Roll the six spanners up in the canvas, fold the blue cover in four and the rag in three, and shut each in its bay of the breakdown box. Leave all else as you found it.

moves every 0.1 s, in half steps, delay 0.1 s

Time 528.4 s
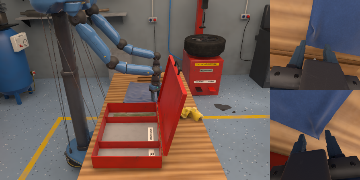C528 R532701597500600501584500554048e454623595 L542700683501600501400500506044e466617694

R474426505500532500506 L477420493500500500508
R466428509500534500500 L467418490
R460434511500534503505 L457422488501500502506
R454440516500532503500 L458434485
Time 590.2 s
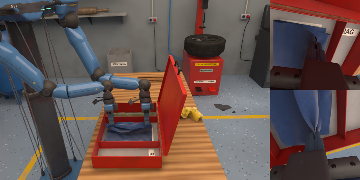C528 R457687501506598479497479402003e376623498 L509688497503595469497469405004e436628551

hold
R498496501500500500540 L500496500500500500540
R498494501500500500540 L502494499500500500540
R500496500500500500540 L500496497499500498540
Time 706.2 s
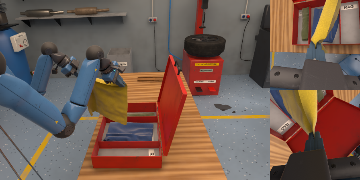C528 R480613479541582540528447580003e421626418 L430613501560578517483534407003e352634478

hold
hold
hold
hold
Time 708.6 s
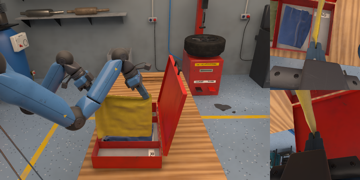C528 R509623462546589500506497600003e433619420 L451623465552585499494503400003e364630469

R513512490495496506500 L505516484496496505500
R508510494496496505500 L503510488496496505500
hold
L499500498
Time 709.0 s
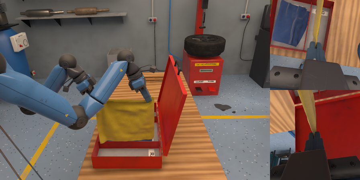C528 R511625460541591499502501600003e435618420 L452626462549587498498500400003e365629468

R500500500
hold
hold
hold
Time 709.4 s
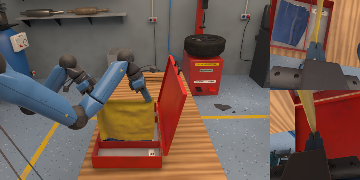C528 R511625460542591498503500600003e435618420 L452626462549587498497500400003e365629468

hold
hold
hold
hold
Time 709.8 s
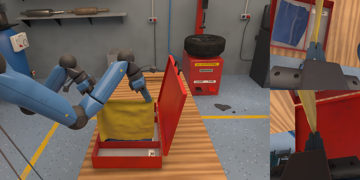C528 R511625460541591498503500600003e435618420 L452626462549587498497500400003e365629468

hold
hold
hold
hold
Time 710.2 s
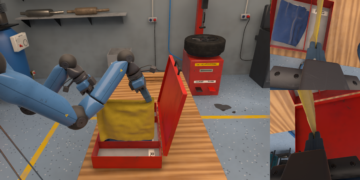C528 R511625460541591498503500600003e435618420 L452626462549587498497500400003e365629468

hold
hold
hold
hold
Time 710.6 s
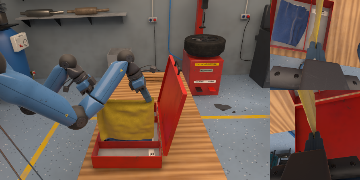C528 R511625460541591498503500600003e435618420 L452626462549587498497500400003e365629468

hold
hold
hold
hold
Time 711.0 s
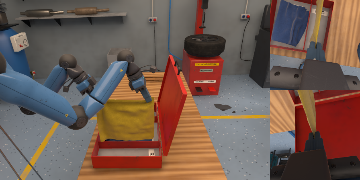C528 R511625460541591498503500600003e435618420 L452626462549587498497500400003e365629468

hold
hold
hold
hold
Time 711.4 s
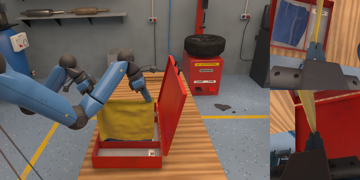C528 R511625460541591498503500600003e435618420 L452626462549587498497500400003e365629468

hold
R501510504500500503500 L498508504500500503500
R502520509 L497516510501500507500
R503526513501500504500 L500524513500500510500
R502530516499500506500 L501528514500498510500
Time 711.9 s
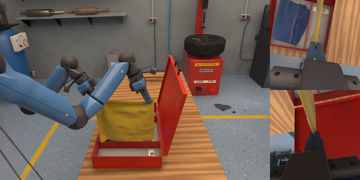C528 R511628461540592498503501600003e435618420 L452629463546589498497500400003e365629468

R504530515499498506500 L499532516501498512500
R503530510501498507500 L499536511500500513500
R502528506502500506500 L498534507500500513500
R501528504501500504500 L497530502501500512500
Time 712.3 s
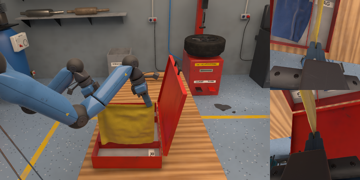C528 R512636465534594499502501600003e436617420 L452637466537593499498500400003e366629469

R498528501501500504500 L496528501501500512500
R499528498501500504500 L496528501500500510500
R499528498500500503500 L498528501500500510500
R497528500500500503500 L497528500500500510500
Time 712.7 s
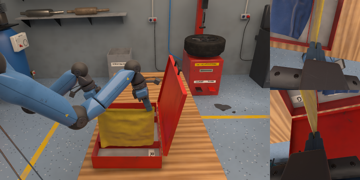C528 R512642465531595499502500600003e436618420 L452643466531595499498500400003e366629469

R499526498501500504500 L496528498500500510500
R499524493 L496528495499500511500
R499528488500500503500 L497530487500500513500
R498530481498500504500 L498530478501500514500
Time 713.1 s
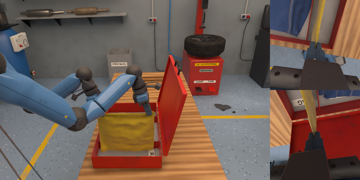C528 R511649463528596499502501600003e435619418 L451650465521598499498500400003e367628469

R499528470500500503500 L499530473501500514500
R499526463501500504500 L500530467500500513500
R498526461 L497530464501500512500
R498524461 L497530464500500510500
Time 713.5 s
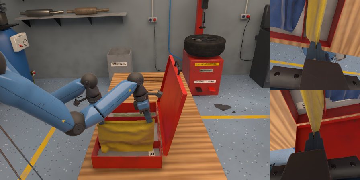C528 R511654457525597499503501600003e434621414 L451656459512599500497500400003e370627467

R497526467 L497530467500500510500
R499526470 L498528468500500510500
R499528470 L499528470499500508500
R499528470 L499526470499500506500
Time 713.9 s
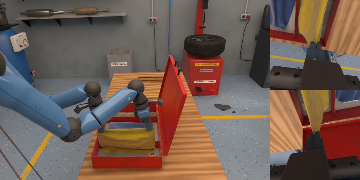C528 R511660449525597499502501600003e431624410 L451663451504600500497500400003e372625464

R499526473 L496524472499498506500
R498520478 L496520475
R498516484 L495516481500500503500
R499512488 L496512485
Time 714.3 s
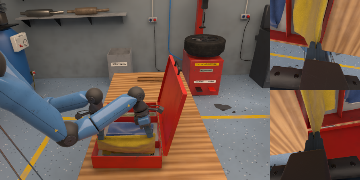C528 R511666444525597499502501600003e428627405 L451669445500600500498500400003e373624461

R498506494
R499502498
hold
hold
hold
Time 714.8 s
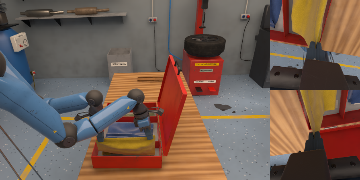C528 R511667443525597499502501600003e427627405 L451670444500600500498500400003e373624461

hold
R501486504 L499486506500500497500
R502472509 L500472510499500493500
R503460513 L499460511499500488500
R502454516 L495454514499500488500
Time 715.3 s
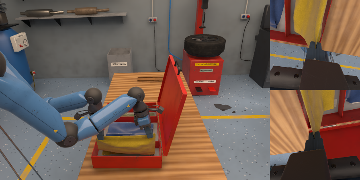C528 R511664444525597499502501600003e428627406 L451667445502600500498500400003e372625461

R501450517500500497500 L498450517499500486500
R500450520499500496500 L500448520501500484500
R500450523 L502448522501500484500
R500450523499500496500 L503448523499500483500
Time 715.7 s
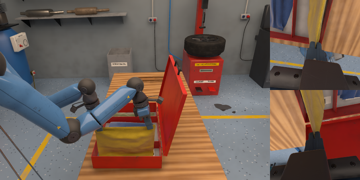C528 R511654448527596499503501600003e431625409 L451656449514599500498500400003e369627463

R498448524501500494500 L502448526499500483500
R498446527501498494500 L501446527499500483500
R501442527499498493500 L502444532500500480500
R501444530499500493500 L501446534498498478500
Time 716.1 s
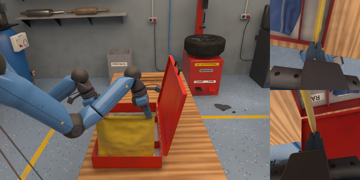C528 R511640454531595499502500600003e434621414 L451642456529596499497500400003e366628466

R499450531499500493500 L500448536498498478500
R499458531499500493500 L499454534499500483500
R500472536 L500468533499500488500
R501486537500500497500 L503482533499500493500
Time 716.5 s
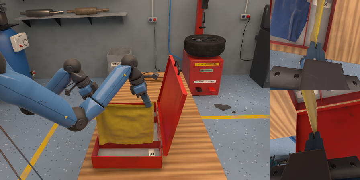C528 R510631460535594499502500600003e436618419 L451632463542591498498499400003e365629468

R504492538 L505490536
R504494538499500498500 L505494539500500497500
R502496542 L505496542
R499498541 L503498543
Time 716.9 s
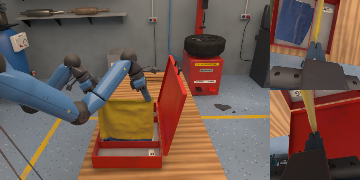C528 R511629469536593498502501600003e437614424 L452630471545589498497499400003e365629471

R499498538 L502498539
R503500533 L503498533
R504498528 L502500526
R502498519 L502500519
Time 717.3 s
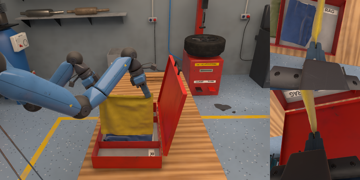C528 R511628478537593498502501600003e438610430 L453629480546589498497499400003e366629475

R502498509 L500500510
hold
hold
hold
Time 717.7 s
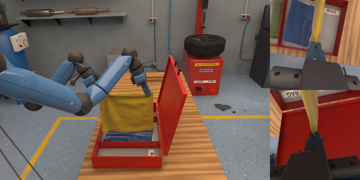C528 R512628480537593498502501600003e438609431 L454629482546589498497499400003e366629476

hold
hold
hold
hold
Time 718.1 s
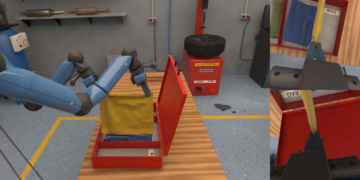C528 R512628480537593498502501600003e438609430 L453629482546589498497499400003e366629476

hold
hold
hold
hold
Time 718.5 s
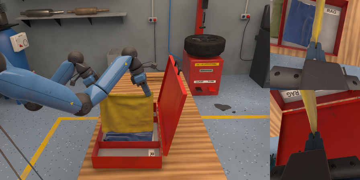C528 R512628480537593498502501600003e438609430 L453629482546589498497499400003e366629476

hold
hold
hold
hold
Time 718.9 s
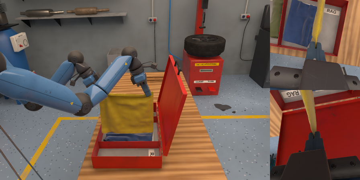C528 R512628480537593498502501600003e438609430 L453630482546589498497499400003e366629476

hold
hold
hold
hold
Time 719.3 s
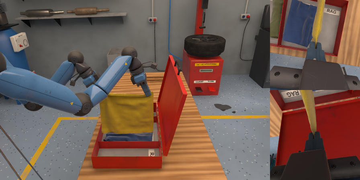C528 R512628480537593498502501600003e438609430 L453629482546589498497499400003e366629476

hold
hold
R500506500501500502500 L499506498
R502516499 L499516498501500504500
